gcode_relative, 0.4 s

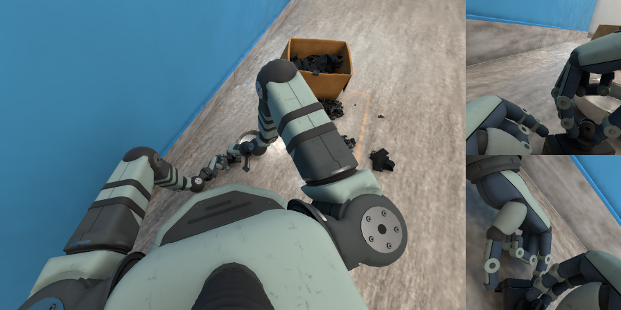R 430 -122 45, 0 0 -100, 73 68 0, 10, tips 12 27 103, 20 48 104, 5 50 104, -9 36 48. L 428 -89 23, -2 -87 -49, -100 2 0, 28, tips 12 -12 104, 12 -68 105, 5 -37 56, -9 -35 50. Head -17 63. Camera 112 -19 735, 43 -13 -89, -30 -96 0

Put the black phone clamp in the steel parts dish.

T1 G91 G1 X-0.2 Y0.2 Z-0.2 A0.0 B0.0 C0.0 S0.0
T1 M100 (thumb) 0.1 2.0 -1.0
T1 M100 (index) 0.0 -1.0 -0.9
T1 M100 (middle) 0.2 -1.0 0.0
T1 M100 (ring) 0.0 0.0 -1.3
T2 G91 G1 X-0.2 Y3.2 Z1.4 A0.0 B0.0 C0.0 S29.7
T2 M100 (index) -0.1 1.3 0.1
T2 M100 (middle) 0.0 -1.0 3.4
T2 M100 (ring) 0.1 0.0 2.8
